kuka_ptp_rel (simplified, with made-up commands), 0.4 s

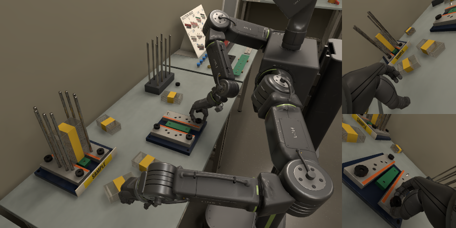R joints 109 -15 -115 119 64 -81 138, 321 118 56, 0 0 -100, 100 3 0, 23, tips 12 20 105, 21 55 105, 6 55 106, -9 36 47, -18 35 43. L joints 107 115 -105 97 102 -60 -34, 338 586 101, 0 0 -100, -98 20 0, 43, tips 13 -11 104, 20 -67 105, 5 -67 105, -8 -34 55, -18 -32 50. Torso joints 714. Base. Camera 103 882 691, 33 -72 -61, -91 -42 1

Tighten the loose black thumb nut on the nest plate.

R: PTP_REL {A1 0.03, A2 -0.05, A3 0.02, A4 -0.02, A5 0.04, A6 -0.01, A7 0.02}
R: GRIP(35.1)
R: SET_thumb({thumb_x 0.5, thumb_y -7.8, thumb_z -0.6})
R: SET_index({index_x 0.2, index_y 7.9, index_z 0.2})
R: SET_middle({middle_x 0.3, middle_y 9.0, middle_z -0.8})
R: SET_little({little_x -0.5, little_y -0.2, little_z 1.4})
L: PTP_REL {A1 0.01, A2 0.03, A3 0.00, A4 -0.03, A5 0.03, A6 -0.01, A7 -0.06}
L: GRIP(42.7)
